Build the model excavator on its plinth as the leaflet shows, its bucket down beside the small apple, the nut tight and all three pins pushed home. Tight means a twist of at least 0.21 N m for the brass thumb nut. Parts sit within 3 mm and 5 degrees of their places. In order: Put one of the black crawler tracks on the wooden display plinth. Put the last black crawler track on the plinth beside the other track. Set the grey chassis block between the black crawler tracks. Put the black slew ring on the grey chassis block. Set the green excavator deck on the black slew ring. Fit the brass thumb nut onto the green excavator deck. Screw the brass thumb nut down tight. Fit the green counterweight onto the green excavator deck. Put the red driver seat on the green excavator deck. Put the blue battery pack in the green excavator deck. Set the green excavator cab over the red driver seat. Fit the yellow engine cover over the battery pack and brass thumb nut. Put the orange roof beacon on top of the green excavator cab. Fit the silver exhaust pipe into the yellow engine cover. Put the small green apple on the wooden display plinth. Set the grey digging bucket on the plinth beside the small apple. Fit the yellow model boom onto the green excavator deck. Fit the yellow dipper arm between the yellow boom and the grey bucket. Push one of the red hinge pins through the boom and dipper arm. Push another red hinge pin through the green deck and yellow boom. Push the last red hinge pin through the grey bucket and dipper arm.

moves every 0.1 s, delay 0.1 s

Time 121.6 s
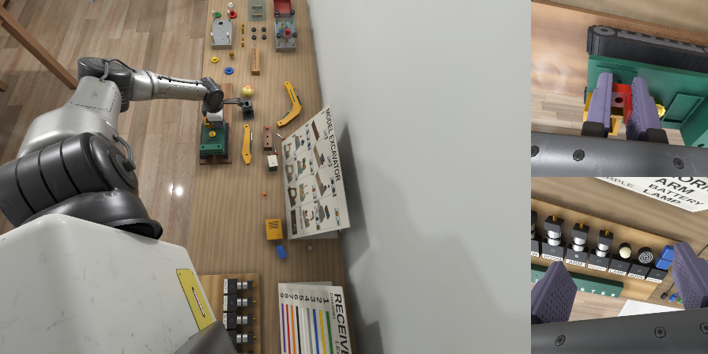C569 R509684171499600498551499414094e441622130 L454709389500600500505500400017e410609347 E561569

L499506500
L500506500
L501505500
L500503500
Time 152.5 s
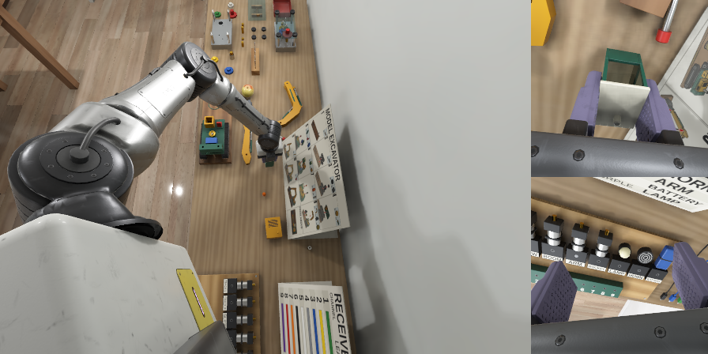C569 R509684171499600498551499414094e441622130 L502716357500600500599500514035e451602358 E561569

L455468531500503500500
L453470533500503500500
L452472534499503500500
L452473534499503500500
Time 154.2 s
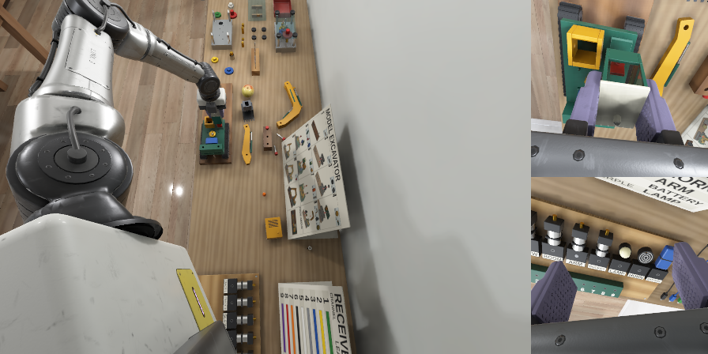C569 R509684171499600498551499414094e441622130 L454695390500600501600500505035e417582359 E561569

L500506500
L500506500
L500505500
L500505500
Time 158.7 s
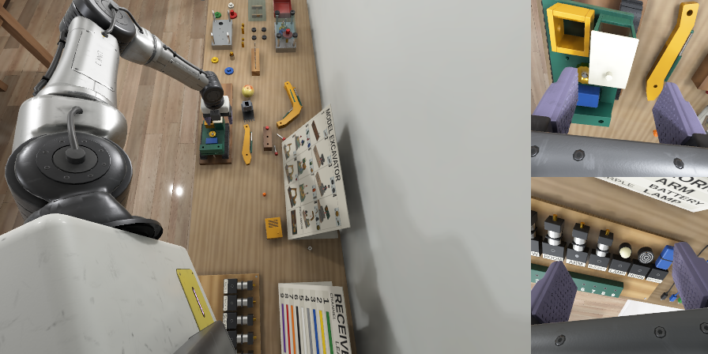C569 R509684171499600498551499414094e441622130 L459696381500600500600500505074e419582360 E561569

L529508448
L530512447500499500500e521513503
L530515446500498500500
L531515447
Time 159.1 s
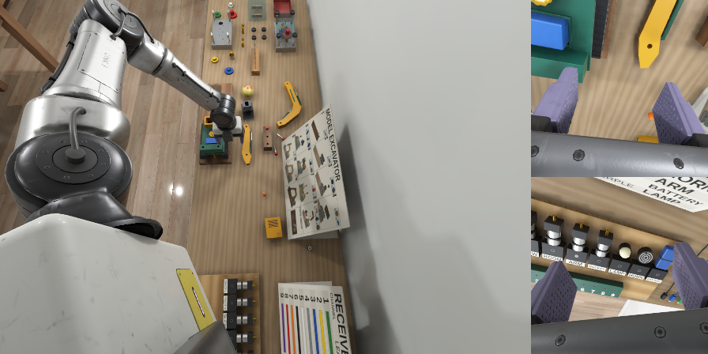C569 R509684171499600498551499414094e441623130 L473701355499600501600500508074e427588361 E561569

L530515447499499500500
L530515447
L529515446500499500500
L530515446
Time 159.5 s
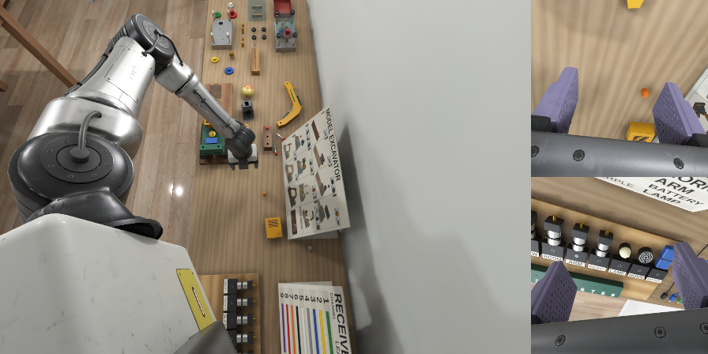C569 R509684171499600498551499414094e441622130 L485706335499600500600501509074e440600359 E561569

L529515447e536530487
L530514448e537530484
L528514450e535530481
L526513453e532528479
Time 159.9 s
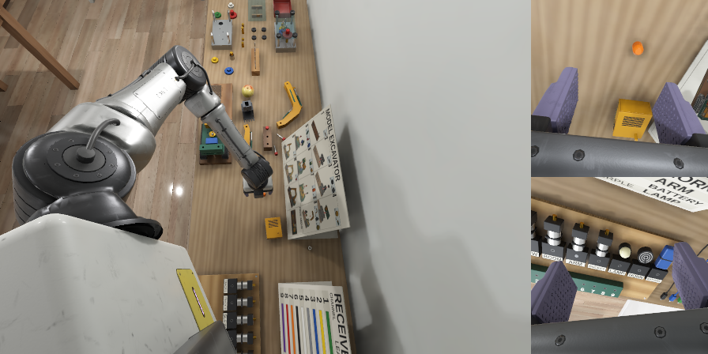C569 R509684171499600498551499414094e441623130 L498713312499600501600501509074e456614352 E561569

L522511460e527523480
L518509468e522518483
L513507478
L508504486
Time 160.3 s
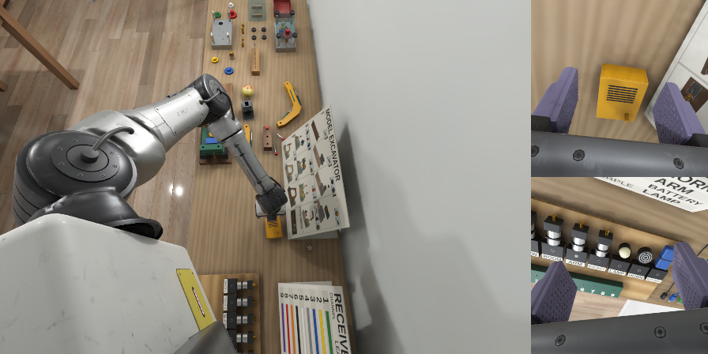C569 R509684171499600498551499414094e441623130 L507718296499600500600501509074e466622344 E561569

L504501493
hold
hold
L500504497
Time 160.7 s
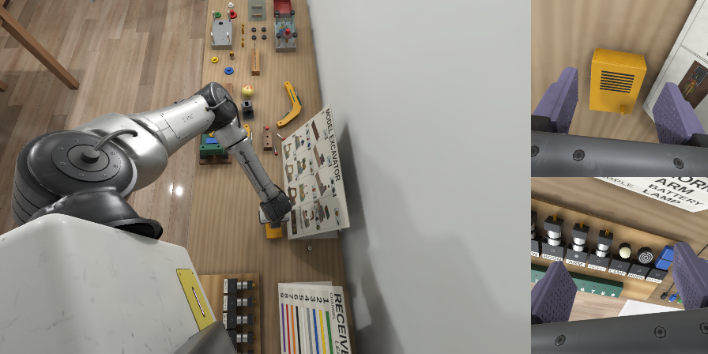C569 R509684171499600498551499414094e441622130 L509718293499600501600501509074e467623343 E561569

L500509493500499500500
L500515489
L500519488
L501519489
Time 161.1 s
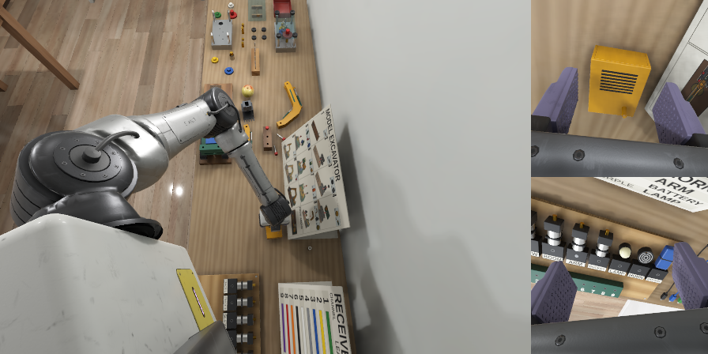C569 R509684171499600498551499414094e441622130 L509723290499600500599501510074e469628339 E561569

L501518492
L501514495
L500509497
L500504498
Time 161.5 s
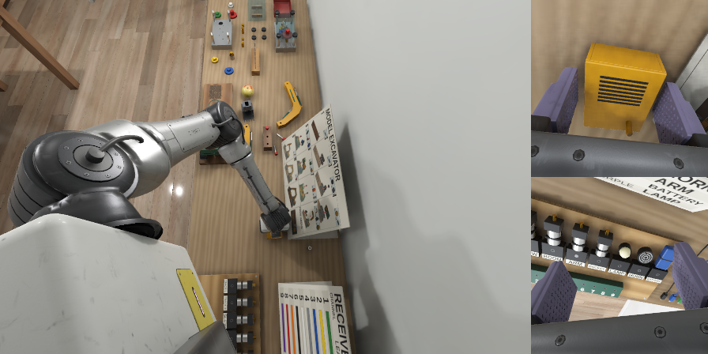C569 R509684171499600498551499414094e441622130 L509730286499600501599501510074e470632334 E561569

hold
hold
hold
L500500501500499499472
hold
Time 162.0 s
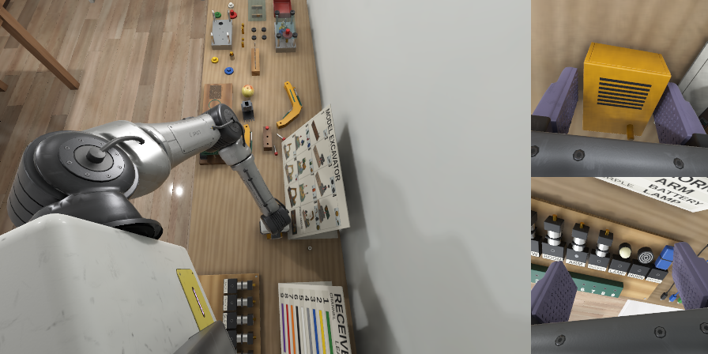C569 R509684171499600498551499414094e441622130 L509731286500600501599500511074e470632334 E561569

L499500500500500500500
hold
hold
hold
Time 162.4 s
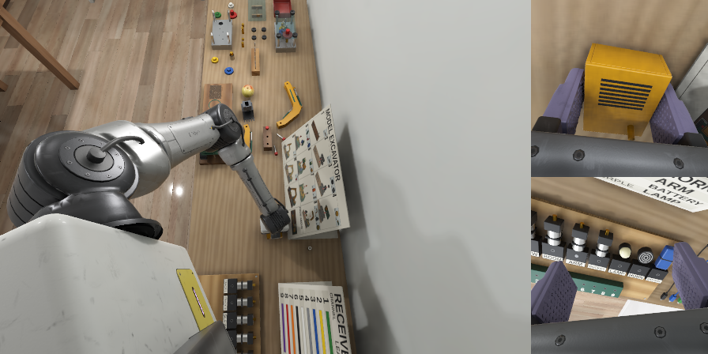C569 R509684171499600498551499414094e441622130 L509731286500600501599500511058e469632334 E561569

hold
hold
L500498501
L498495503
L494490509
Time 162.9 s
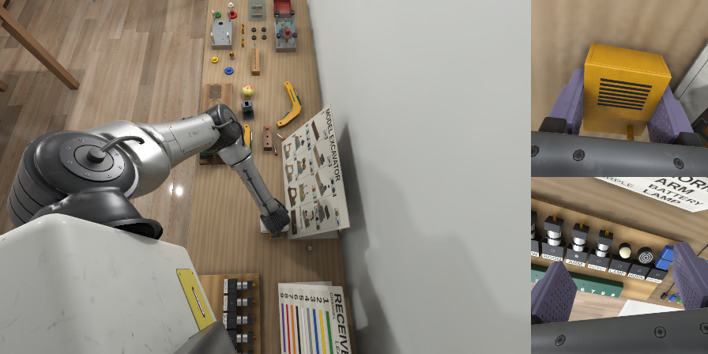C569 R509684171499600498551499414094e441622130 L509730286500600501599500511057e469631335 E561569

L488485517
L480480529500501500500
L473477538
L468476545e468466531
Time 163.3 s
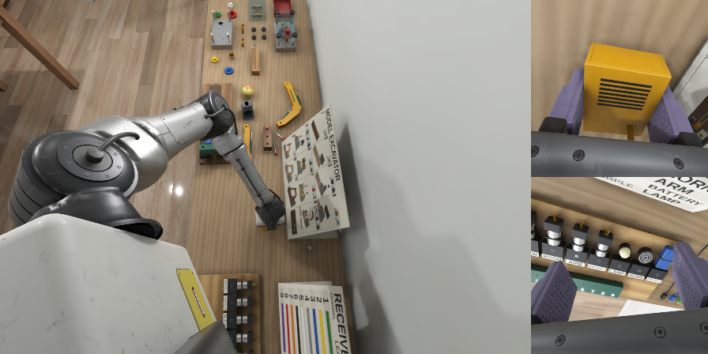C569 R509684171499600498551499414094e441622130 L502723296500600501600500510057e460623345 E561569

L466477548499501500500
L466477549
L465477549500501501500
L466476549
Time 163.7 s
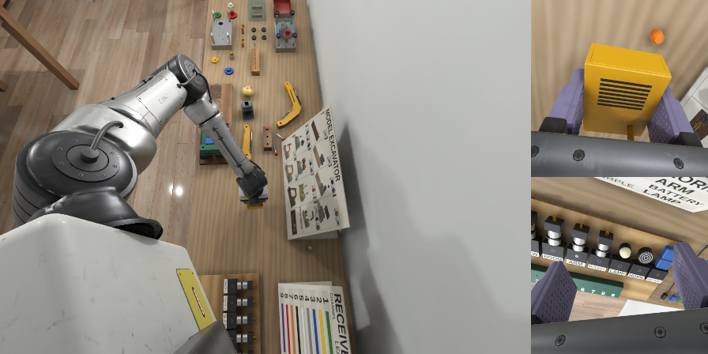C569 R509684171499600498551499414094e441623130 L485711319500600500600500508057e443606356 E561569

L466476549500501500500
L465478549
L465479549500501500500
L465482550
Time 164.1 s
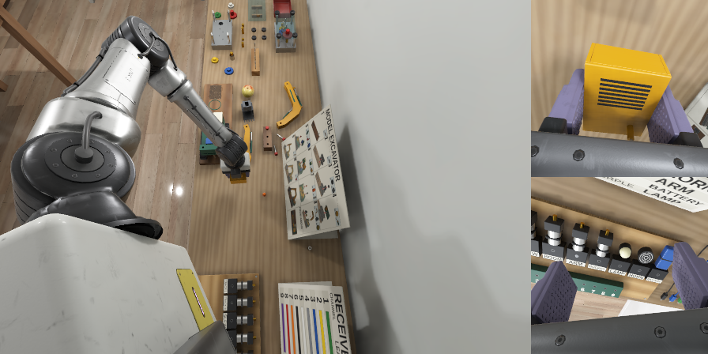C569 R509684171499600498551499414094e441623130 L472702338500600500600500507057e425590360 E561569

L465486550500501500500
L466489549
L467492546
L471494541501501500500
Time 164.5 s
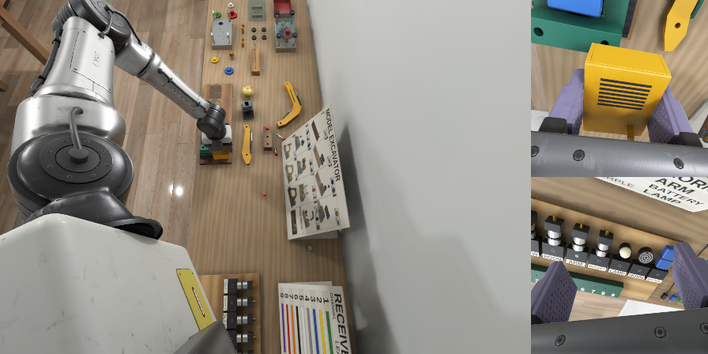C569 R509684171499600498551499414094e441622130 L457697360500600500600500506057e413580358 E561569

L477496533
L485499522
L491500514
L495500507
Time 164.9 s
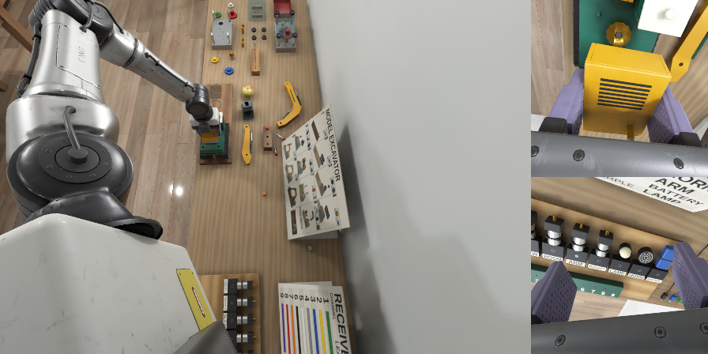C569 R509684171499600498551499414094e441622130 L448695372500600500600500505057e411578358 E561569

hold
hold
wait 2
L500501500
L500503500
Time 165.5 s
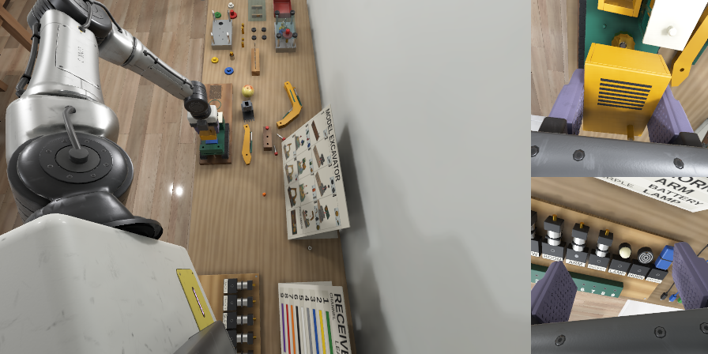C569 R509684171499600498551499414094e441622130 L447695373500600501600500505057e410578358 E561569

L500505500
L500505500
L500505500
L500506500500501500500
